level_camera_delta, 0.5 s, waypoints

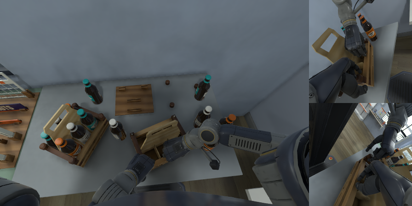R 74 686 130, -6 99 11, -91 -1 -42, 0, tips 15 37 124, 16 56 126, 6 44 74, -9 40 66, -21 39 59. L -33 662 68, 1 100 2, -59 2 -81, 24, tips 15 -19 124, 15 -74 125, 7 -43 74, -10 -41 66, -22 -39 60. Base. Head -6 60. Camera 773, 0 87 50, 100 0 0

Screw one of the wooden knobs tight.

R502507501500500499508t503495501i498509502m500500500r500500500l500500500 L496501513498499501499t500500500i500500500m500500500r500499500l500500500 B500500500 E500500
